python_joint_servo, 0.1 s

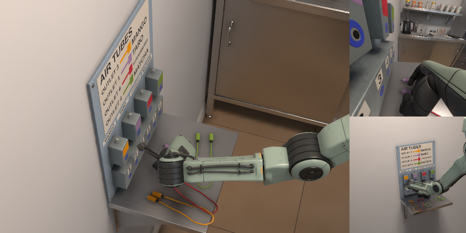R joints -18 36 48 -46 -90 140, 732 26 15, 45 -17 -87, -34 -94 1, 13, tips 22 34 129, 23 79 131, 8 52 90, -13 48 80. Torso joints 730. Camera 420 879 1291, 20 -61 -77, -94 -33 1
arm.servo_j([-0.316, 0.624, 0.844, -0.804, -1.569, 2.447])
arm.gripper.move(0.013)
arm.move_thumb(0.022, 0.034, 0.129)
arm.move_index(0.023, 0.079, 0.131)
arm.move_middle(0.008, 0.052, 0.090)
arm.move_ring(-0.013, 0.048, 0.080)
torso.move(0.730)

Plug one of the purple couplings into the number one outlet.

arm.servo_j([-0.315, 0.629, 0.821, -0.790, -1.546, 2.458])
arm.move_ring(-0.013, 0.049, 0.080)
